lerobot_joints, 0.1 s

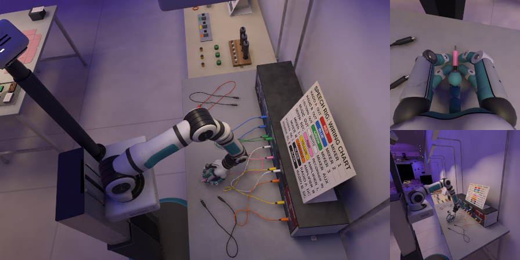R joints -10 70 92 7 60 -33, 393 85 866, -67 -1 -74, 59 60 -54, 24, tips 0 -24 147, 23 -8 147, 10 11 146, 12 -17 93, -14 -5 146. Torso joints 876. Base. Camera 360 -472 2225, 2 54 -84, 96 -23 -13
{"j1.pos": -9.8, "j2.pos": 70.4, "j3.pos": 91.6, "j4.pos": 7.1, "j5.pos": 59.9, "j6.pos": -32.9, "grip.pos": 15, "thumb_x.pos": 0.0, "thumb_y.pos": -24.5, "thumb_z.pos": 146.9, "index_x.pos": 22.9, "index_y.pos": -7.9, "index_z.pos": 146.6, "middle_x.pos": 9.6, "middle_y.pos": 11.3, "middle_z.pos": 146.3, "ring_x.pos": 12.4, "ring_y.pos": -17.2, "ring_z.pos": 92.9, "little_x.pos": -13.6, "little_y.pos": -5.4, "little_z.pos": 146.1, "t1.pos": 876.3, "forward.pos": 0.0, "left.pos": 0.0, "turn_left.pos": 0.0}

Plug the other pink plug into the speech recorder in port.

{"j1.pos": -9.8, "j2.pos": 70.6, "j3.pos": 91.7, "j4.pos": 7.1, "j5.pos": 59.3, "j6.pos": -32.8, "grip.pos": 11, "thumb_x.pos": 0.0, "thumb_y.pos": -24.7, "thumb_z.pos": 146.8, "index_x.pos": 22.7, "index_y.pos": -7.8, "index_z.pos": 146.6, "middle_x.pos": 1.1, "middle_y.pos": 6.5, "middle_z.pos": 140.3, "ring_x.pos": 11.9, "ring_y.pos": -16.7, "ring_z.pos": 93.0, "little_x.pos": -5.7, "little_y.pos": 0.9, "little_z.pos": 140.0, "t1.pos": 875.9, "forward.pos": 0.0, "left.pos": 0.0, "turn_left.pos": 0.0}
